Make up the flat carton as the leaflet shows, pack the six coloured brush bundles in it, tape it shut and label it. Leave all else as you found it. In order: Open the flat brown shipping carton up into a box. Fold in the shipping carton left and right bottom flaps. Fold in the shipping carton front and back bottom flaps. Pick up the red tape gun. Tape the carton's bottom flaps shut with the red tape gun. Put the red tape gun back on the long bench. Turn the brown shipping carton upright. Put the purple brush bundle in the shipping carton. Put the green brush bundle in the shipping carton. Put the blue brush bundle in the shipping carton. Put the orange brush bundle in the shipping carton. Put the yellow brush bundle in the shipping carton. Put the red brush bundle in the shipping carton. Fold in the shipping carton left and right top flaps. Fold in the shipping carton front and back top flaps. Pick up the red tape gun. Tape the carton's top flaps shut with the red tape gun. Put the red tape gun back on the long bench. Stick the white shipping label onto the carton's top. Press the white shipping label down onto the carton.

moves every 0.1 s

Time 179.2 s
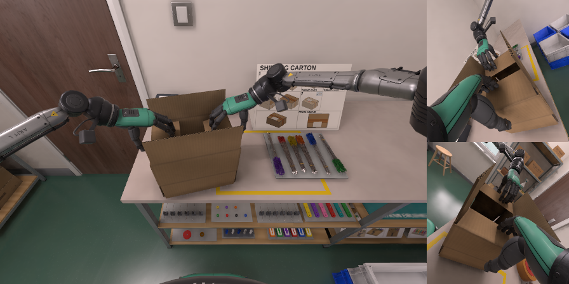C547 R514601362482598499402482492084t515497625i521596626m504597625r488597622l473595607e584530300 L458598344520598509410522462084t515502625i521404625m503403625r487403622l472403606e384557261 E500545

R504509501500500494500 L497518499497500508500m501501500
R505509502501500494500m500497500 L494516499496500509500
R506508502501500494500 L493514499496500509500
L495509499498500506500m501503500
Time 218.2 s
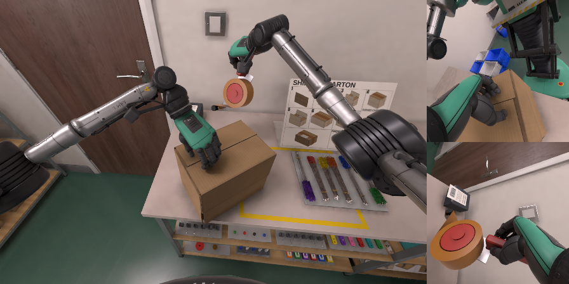C546 R528568410529583548424489564015t515530624i521561625m504560625r488558622l473557609e569553301 L491596327504600506428498569040t515480624i520425625m504424625r487423621l472421609e413561290 E500545

hold
hold
R512500496501495501500 L500499499
R524501493503490503500
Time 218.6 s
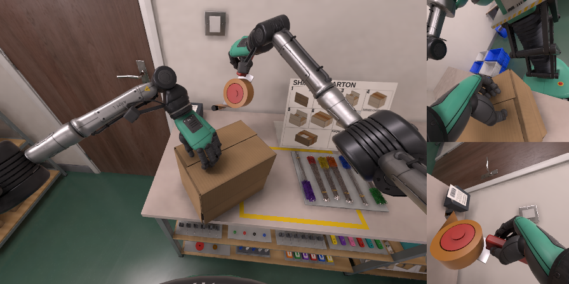C546 R529568409527583549422488562015t516530624i521562625m504560625r488558622l473557609e571554300 L491595327504600506428498569040t515480624i520425625m504424625r487423621l472421609e414561290 E500545

R531501492504487503500
R529499491504487503500 L501503500
R527500491504487503500
R525501490504487504500
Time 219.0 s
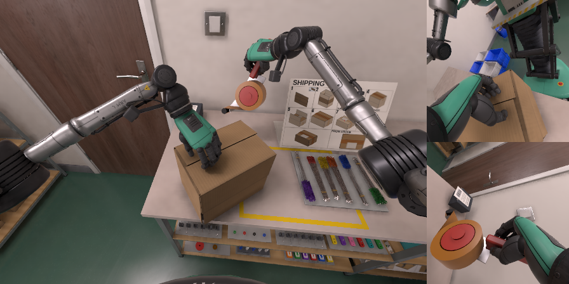C546 R540569406514580558413482546015t516530624i521561625m504560625r488558622l473557609e583559295 L491595327503600506428498569041t516481624i521425625m504424625r487423621l472421609e413561290 E500545

R525502490504487503500
R524501490504487503500
R524501490504487503500
R522501490504487504500 L499503500
